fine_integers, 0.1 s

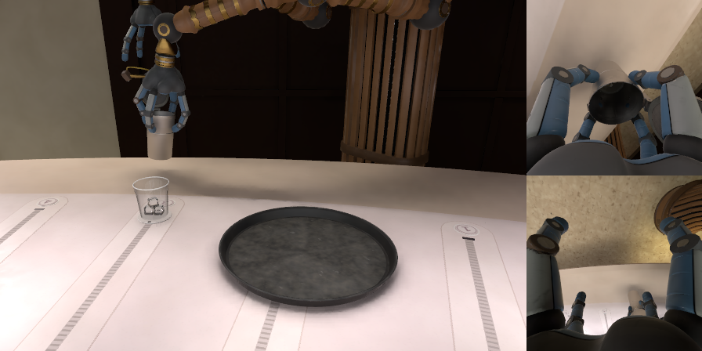R 660 -575 1320, 0 0 -100, 0 100 0, 195, tips 0 -110 179, 109 0 179, 0 109 179, -109 0 179. L 841 -193 1147, 8 -19 -98, 55 -81 20, 76, tips 0 48 178, 49 0 179, 0 -48 178, -47 -1 178. Camera 1405 945 1442, -61 -71 -36, -75 66 -1
65994,-57458,131959,9,-31385,-17,19540,0,-10958,17893,10937,-6,17900,0,10943,17897,-10938,-8,17899,84079,-19318,114703,28108,8528,393,7620,0,4821,17808,4899,-9,17852,-17,-4759,17813,-4707,-83,17822

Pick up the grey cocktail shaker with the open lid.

65980,-57517,132054,2,-31406,5,19540,0,-10955,17894,10935,-12,17901,0,10935,17901,-10935,-12,17901,87698,-15413,115984,27707,7875,1709,6173,0,1882,16526,765,30,15894,74,-767,15914,-815,111,15931
